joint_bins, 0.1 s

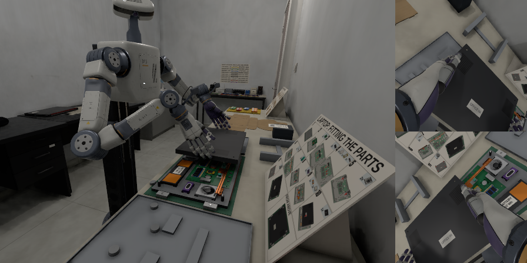R joints 9 32 -22 132 30 -85 118, 471 -114 120, 28 80 -53, 55 -59 -60, 29, tips 55 104 75, 26 142 100, 4 153 102, -18 145 98, -40 122 85. L joints 21 48 -41 134 30 -76 139, 466 121 118, 33 -78 -53, -52 -62 59, 30, tips 56 -104 74, 27 -143 97, 4 -154 101, -18 -145 97, -40 -123 85. Torso joints 719. Base. Camera 695 -860 380, -32 90 -30, 94 34 3

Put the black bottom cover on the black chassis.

129 127 126 128 126 126 129 36 128 128 128 128 128 128 128 128 128 128 128 128 128 128 128 127 130 129 128 129 131 128 71 128 128 128 128 128 128 128 128 128 128 128 128 128 128 128 128 129 106 128
